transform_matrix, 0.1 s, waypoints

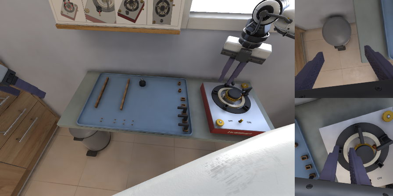R 403 -472 132, 1 -2 -100, -76 -65 1, 22. L 590 286 144, 28 -13 -95, -44 -90 0, 93. Base. Head -20 52. Camera 141 -26 518, 58 -21 -79, -34 -94 0
right matrix: 0.653 -0.757 0.006 0.403 -0.757 -0.653 -0.020 -0.472 0.019 0.009 -1.000 0.132; gripper: 0.022
left matrix: 0.856 -0.436 0.277 0.590 -0.415 -0.900 -0.134 0.286 0.308 0.000 -0.951 0.144; gripper: 0.093
base: 0.000 0.000 0.000
head: -0.350 0.906

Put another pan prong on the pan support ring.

right matrix: 0.471 -0.882 0.007 0.395 -0.882 -0.471 -0.026 -0.437 0.026 0.006 -1.000 0.132
left matrix: 0.856 -0.434 0.281 0.590 -0.413 -0.901 -0.134 0.286 0.311 -0.002 -0.950 0.144
head: -0.349 0.904
